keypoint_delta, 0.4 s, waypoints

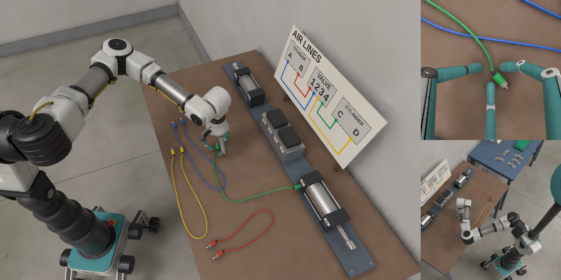R -8 952 615, 0 100 0, -33 0 94, 32, tips 0 -22 199, 20 12 199, -19 11 200. Base. Camera 968, -3 82 57, 100 4 0

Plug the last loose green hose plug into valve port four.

R500502500498500507502499494t500500500i498499500m500500500 B500500500
